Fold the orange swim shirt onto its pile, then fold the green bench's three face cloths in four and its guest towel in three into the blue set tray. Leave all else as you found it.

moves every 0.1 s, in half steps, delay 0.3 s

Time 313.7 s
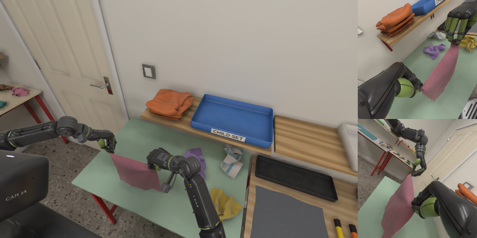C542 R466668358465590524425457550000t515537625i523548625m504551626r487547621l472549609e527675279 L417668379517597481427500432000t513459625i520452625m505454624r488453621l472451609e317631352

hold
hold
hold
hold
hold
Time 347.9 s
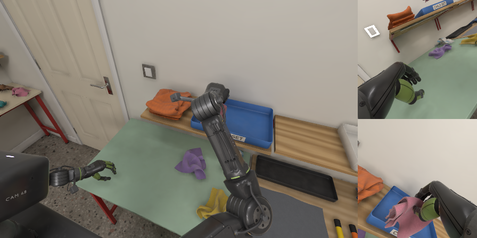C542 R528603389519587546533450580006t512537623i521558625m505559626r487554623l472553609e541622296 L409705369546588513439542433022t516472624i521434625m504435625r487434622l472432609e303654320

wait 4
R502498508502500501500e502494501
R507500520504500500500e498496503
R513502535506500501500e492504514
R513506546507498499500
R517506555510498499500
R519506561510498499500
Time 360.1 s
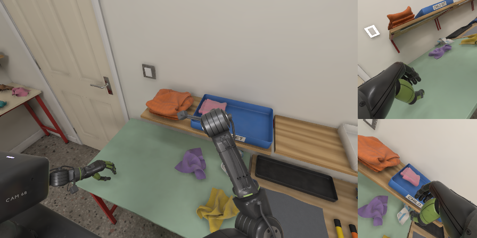C542 R527629367508597521532478592035t515523624i521572625m504574625r487575622l473577609e547631281 L409705369546588513439542433022t516472624i521434625m504435625r487434622l472432609e303654320

R481596473503496499500e505532441
R485594489500498500500e501528462
R491594511
R496596528497500501500
R496594532497500501500
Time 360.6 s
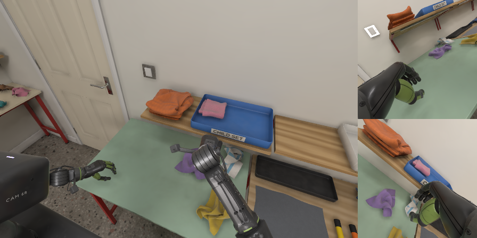C542 R522654361508597523529476593040t515519624i521574625m504574625r487575622l473577609e549641266 L409705369546588513439542433022t516472624i521434625m504435625r487434622l472432609e303654320

R497588530497500501500
R497576526497500501500
R498558520
R498542512
R500520504
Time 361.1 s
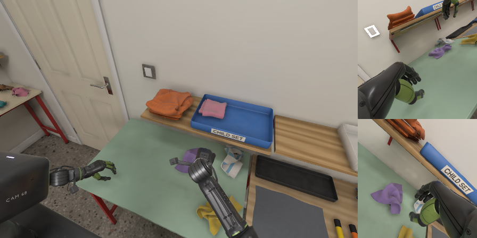C542 R521677368507598520529479593040t515519624i521574625m504575625r487575622l473577609e545652269 L409706369546588513439542433022t516472624i521434625m504435625r487434622l472432609e303654320

R500504500
hold
hold
R501502498497500501500 L514498503501502503500t499506500i500495500m500494500r500494500l500494500
R503506502496498503500 L529498509500506504500
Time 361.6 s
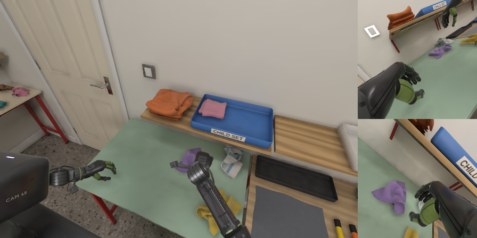C542 R521685371507598520529479593040t515519624i521574625m504575625r487575622l473577609e544655269 L409705369546588513439542433022t516472624i521434625m504435625r487434622l472432609e303654320

R506512506495498502500 L548498517501512507500
R508516507492500502500 L563498519500516509500m500499500e544526561
R510520508492500502500 L574496523499518511500
R510520508491498504500 L582496525499518513500
R510520506491498504500 L586496527501518514500
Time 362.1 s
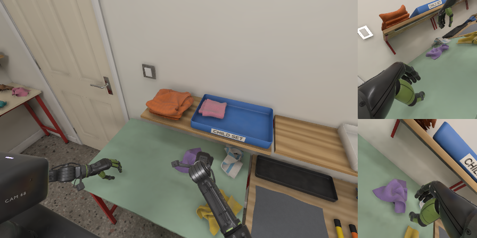C542 R522689372505599515529485594040t515519624i521574625m504575625r487575622l473577609e543655271 L420706373542590508430538439033t515477624i521430625m504429625r487428622l472426609e310658330

R510520506489500503500 L585496524499520513500
R510522508489500503500 L584496526499520513500
R510522508490498501500 L583496528499520513500
R510522508492498502500 L584496526499520513500
R510522508491500504500 L584498526500518512500
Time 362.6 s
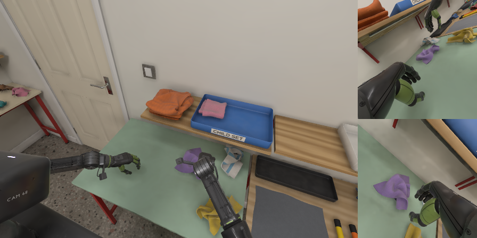C542 R525695374501600506528494596040t515519624i521574625m504575625r487575622l473577609e542656275 L441706379531595502417528452033t515477624i521430625m504429625r487428622l472426609e331664350

R509522509489500503500 L584504526503518511500
R509520509487498502500 L581510527504516509500
R506520510485498503500 L578512528504516509500
R509518509486498504500e490494531 L578514528504516509500
R507520508487498502500e491492529 L578514528505516507500
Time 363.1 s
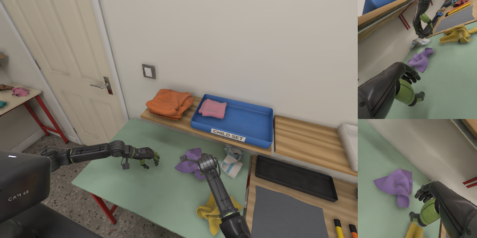C542 R528702376498600494527506596040t515519624i521574625m504575625r487575622l473577609e540657280 L466709387519598498407518469033t515477624i521430625m504429625r487428622l472426609e357663362

R509520509487498502500 L579514526505516507500
R506520510486498504500 L579514526504516509500e617476499
R506520510486498504500 L577516527505514507500e623474489
R503526506490498501500 L564520524506512506500
R502530505493498501500 L547530515504508505500
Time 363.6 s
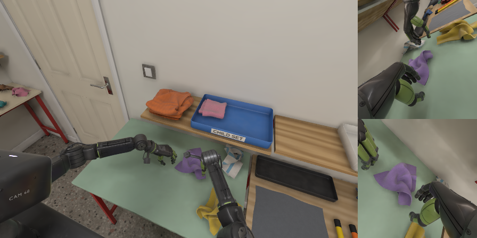C542 R530707379495598482525519595040t515519624i521574625m504575625r487575622l473577609e537655288 L486713394511599499402510483033t515477624i521430625m504429625r487428622l472426609e386658365

R501530503 L525534505e570490473
R497526501 L509530500e545492481
R497516498 L499516502
hold
hold
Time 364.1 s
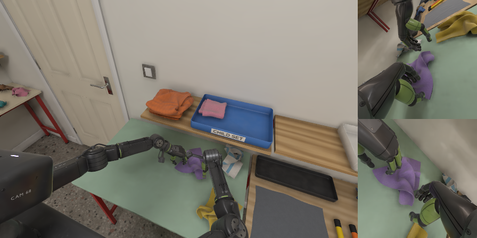C542 R531716380494597476523525594040t515519624i521574625m504575625r487575622l473577609e533657292 L497721398507600501401507490033t515477624i521430625m504429625r487428622l472426609e408654358

hold
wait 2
R496496500 L493496496
hold
L493496496
hold
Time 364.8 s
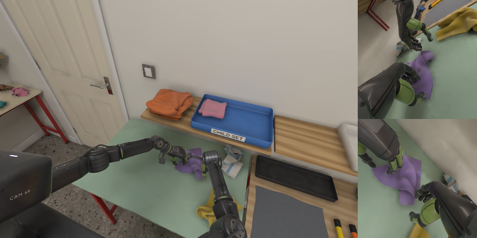C542 R531717380494597476523524594040t515519624i521574625m504575625r487575622l473577609e533657292 L497722398507600501401507489033t515477624i521430625m504429625r487428622l472426609e409655358

hold
R504502497
R513506498500498500500
R517512498500496500500
R519516499500496500500
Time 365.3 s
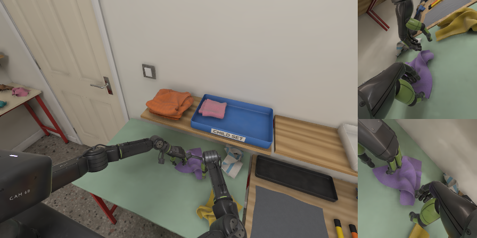C542 R531717380494597476523524594040t515519624i521574625m504575625r487575622l473577609e533657292 L497722398507600501401507489033t515477624i521430625m504429625r487428622l472426609e408655358

R510524499
R500528500501498498500
R492526502
R485520503
R481512505
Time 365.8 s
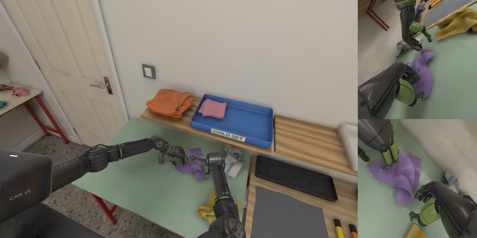C542 R535723380494597476521524595040t515519624i521574625m504575625r487575622l473577609e531659293 L497722398507600501401507489033t515477624i521430625m504429625r487428622l472426609e408655358

R481504505
R489500503
R494498499
hold
hold
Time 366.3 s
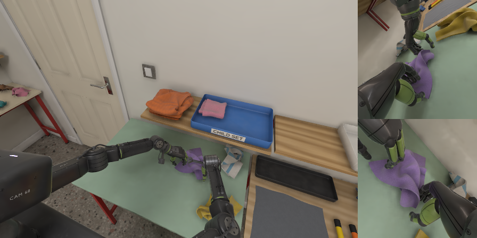C542 R532726382495597476521524595040t515519624i521574625m504575625r487575622l473577609e529661295 L497722398507600501401507489033t515477624i521430625m504429625r487428622l472426609e408655358

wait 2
Rt500504500i500496500m500495500r500495500l500494500
hold
Ri500496500m500495500r500495500l500494500
Rt500503500i500496500m500495500r500495500l500495500
Ri500496500m500495500r500495500l500495500
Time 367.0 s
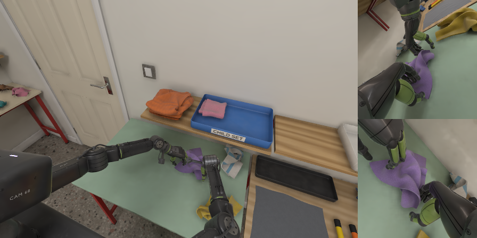C542 R531727381495597476521524595036t515521624i521572625m504572625r487572622l473574609e529661294 L497722398507600501401507489033t515477624i521430625m504429625r487428622l472426609e408655358

Rt499503500i500496500m500495500r500495500l500496500
Rt499503500i500496500m500495500r500494500l500496500
Rt500503500i500496500m500495500r500494500l500496500
Rt500503500i500496500m500495500r500494500l500496500
Rt500504500i500496500m500495500r500494500l500496500
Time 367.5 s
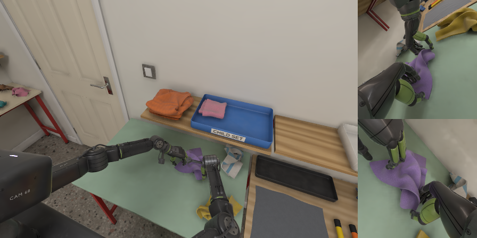C542 R531726382495597476521524595025t515525624i521566625m504564625r487565622l473566609e529661294 L497722398507600501401507489033t515477624i521430625m504429625r487428622l472426609e408655358

Ri500496500m500495500r500494500l500496500
Rt500504500i500495500m500495500r500494500l500496500
Rt500504500i500495500m500494500r500494500l500496500
Rt500504500i500495500m500494500r500494500l500496500
Rt500504501i500495500m500494500r500495500l500496500
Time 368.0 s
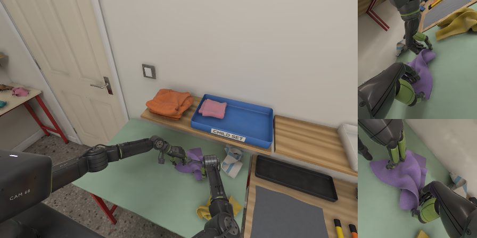C542 R531726382495597476521524595013t515530624i521560625m504556626r487555622l473560609e529661294 L497722398507600501401507489033t515477624i521430625m504429625r487428622l472426609e408655358

Rt500504500i500495500m500495499l500496500
Rt500505500i500495500l500496500
Rt500507500i500494499l500496500
Rl500496500
Rt500505499i500496499
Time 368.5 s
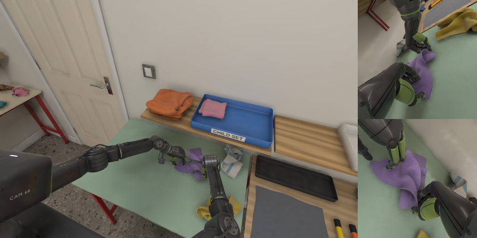C542 R531726382495597476521524595001t515535625i521553626m504548626r487547622l472553609e529661294 L497722398507600501401507489033t515477624i521430625m504429625r487428622l472426609e408655358

Rt501513496i499491497m501495498
Rt501520492i499487495m501493497
Rt502525490i498485494m501492496
hold
hold
hold
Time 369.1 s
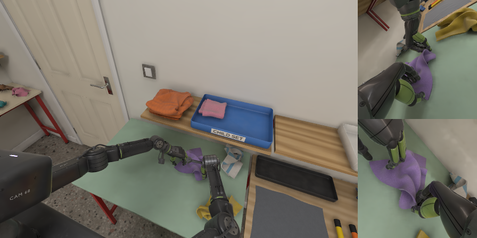C542 R531726382495597476521524595000t516536625i522551626m504548626r487547622l472549609e529661294 L497722398507600501401507489033t515477624i521430625m504429625r487428622l472426609e408655358

hold
hold
L497502498500502500500
L496512500
L496522500
L496528503
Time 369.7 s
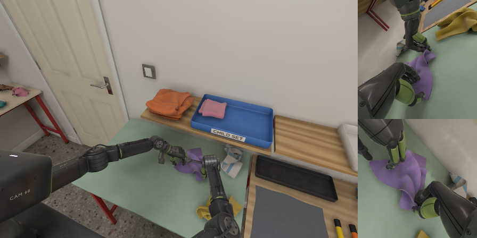C542 R531726382495597476521524595000t513537625i517551625m504547625r487547622l472549609e529661294 L497722398507600501401507490033t515477624i521430625m504429625r487428622l472426609e408655358

L496528500
L494516494
hold
L493498496t501500500
hold
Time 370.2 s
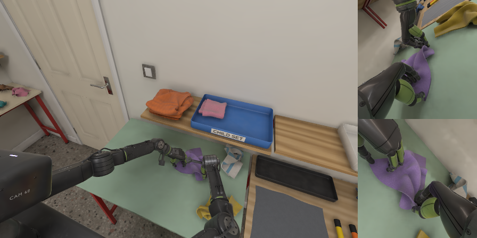C542 R531727381495597476521524595000t513537625i517551625m504547625r487547622l472549609e529661294 L497729399507600500401507490033t514477624i521430625m504429625r487428622l472426609e418654351

Lt501500501
Lm500501500r500502500l500502500
Lt501496500i500504500m500505500r500506500l500506500
L493500496t500495500
Lt500494500i500504500m500505500r500506500l501505500
L496500495i500504500m500505500r500506500l501505500
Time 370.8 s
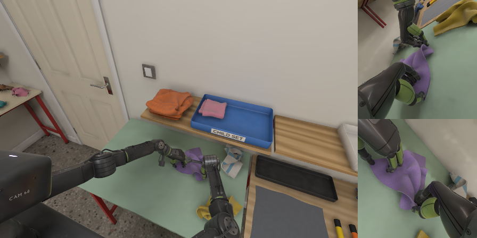C542 R531726381495597476521524595000t513537625i517551625m504547625r487547622l472549609e529661295 L497729399507600501401507490031t515476625i521430625m504431625r487431622l472429609e418654351

Lt500495500i500504500m500505500r500506500l500505500
Lt501495500i500504500m500505500r500506499l500504500
Lt501495500i500504500m500505500r500506499l500504500
Lt501494500i500504500m500505500r500506500l500505500
L494500494t500494500i500505500m500505500r500505500
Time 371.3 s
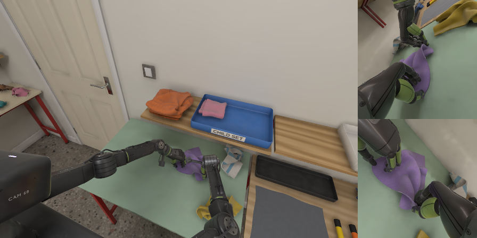C542 R531726381495597476521524595000t513537625i517551625m504547625r487547622l472549609e529661295 L497729399507600501401507490017t514470625i521437625m504439625r487440622l472437609e419654351

Lt500494500i500505500m500505500r500505500l500505500
Lt500494500i500505500m500506500r501506500l500505500
L493502496t501494500i500505500m500506500r501506500l500505500
Lt501493500i500506500m500506500r500505500l500505500
Lt501496499i500506499m500506499l500505500
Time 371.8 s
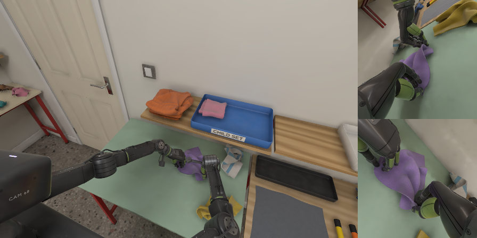C542 R531726381495597476521524595000t513537625i517551625m504547625r487547622l472549609e529661295 L497729399507600501401507490004t514463625i521443625m504446626r487447622l472443609e419654351

Li500507498m500503498
L491504495t501491498i500504499m500504498
Lt502486496i500505498m501505497
Lt502483495i499505498m501506497
hold
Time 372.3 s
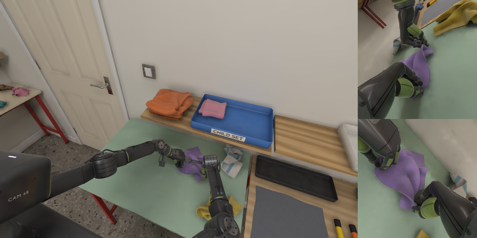C542 R531726381495597476521524595000t513537625i517551625m504547625r487547622l472549609e529661295 L497729399507600501401507490000t514463626i521450625m504449627r487453622l472451609e419654351

hold
hold
R497492498 L494492499
R496486495 L493482496t502481493i500506497m501508496
R496478491 L491474491t503477490i500509496m501510495
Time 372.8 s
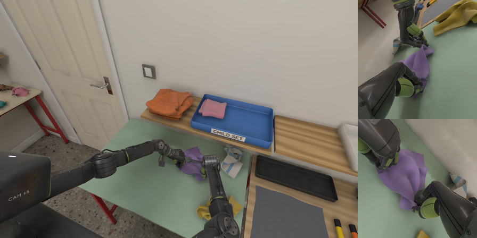C542 R531726381495597476521524595000t513537625i517551625m504547625r487547622l472549609e529661295 L497729399507600501401507490000t515460625i520451625m504448627r487453622l472451609e419654351

R493472487 L487470482e437504538
R493470484 L488464480t502478491e449496534
R493472484 L489466478e461494524
R494478485 L492472482i497510496
R494482490 L493476487
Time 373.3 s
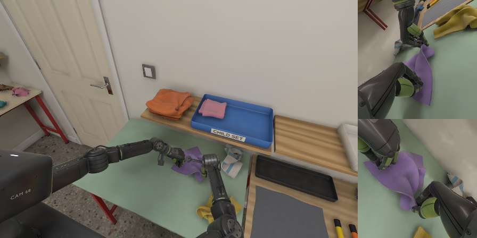C542 R530721379495597477521524595000t513537625i517551625m504547625r487547622l472549609e532660292 L495722396507600501401507490000t514455624i523450625m505451625r487453622l472451609e405655359

Lt502492497i498505498m500501499r500496500l500498500
L496494495t502493498l501496500
Lt502492497
Lt502489496i499507497m500503498l500498500
hold
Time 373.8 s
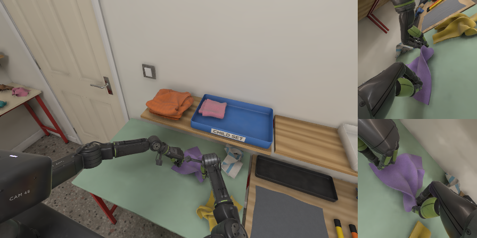C542 R530718377495597476521524595000t513537625i517551625m504547625r487547622l472549609e534659290 L495719394507600501401507490000t514456624i521448626m504450626r487450622l472449609e400654362

Lt502487495i499508497
Lt503486494i500509497m500503498
hold
Lt502487495i499509497
Lt502487495
hold
Lt503489496i499508497
Li500507497
hold
R497496498 Lt503487496i499508497
R494496499 L494496499t503485494i499509496 B500499500
